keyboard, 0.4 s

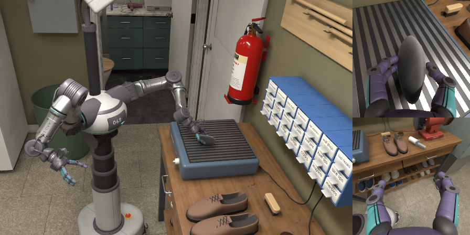R -295 769 805, 85 49 -20, -19 -8 -98, 81, tips 0 -47 96, 8 46 97, -8 46 97. L 200 899 1226, 73 65 -22, -29 0 -96, 41, tips 0 28 96, 8 -25 97, -8 -24 97. Camera 1026, 3 54 84, 100 -6 0

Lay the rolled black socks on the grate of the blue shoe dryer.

R> d71 f47 w18 k8 q6 l4 x29 thumb 0 10 0 index 0 -14 0 middle 0 -14 0 L> z5 thumb 0 2 0 index 0 -2 1 middle 0 -2 1
